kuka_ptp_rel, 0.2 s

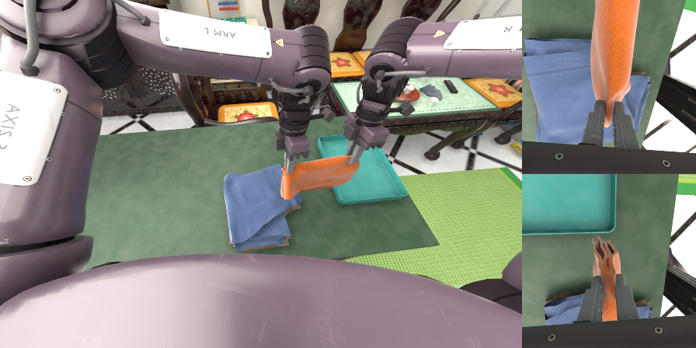R joints 130 37 -136 101 -76 35 38, 454 -257 1000, -20 -4 -98, -95 -22 21, 13. L joints 115 1 -108 87 -72 38 100, 413 -69 1003, -21 -4 -98, -95 -22 21, 10. Torso joints 718. Base. Head 2 58. Camera 126 1 1415, 53 2 -85, 4 -100 0

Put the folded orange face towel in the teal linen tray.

R: PTP_REL {A1 0.00, A2 -0.09, A3 0.08, A4 0.05, A5 -0.02, A6 0.02, A7 0.14}
R: GRIP(8.7)
L: PTP_REL {A1 0.01, A2 0.19, A3 0.03, A4 0.20, A5 0.02, A6 -0.06, A7 0.01}
L: GRIP(7.1)
SET_base({forward 17.6, left -52.3, turn_left -1.06})
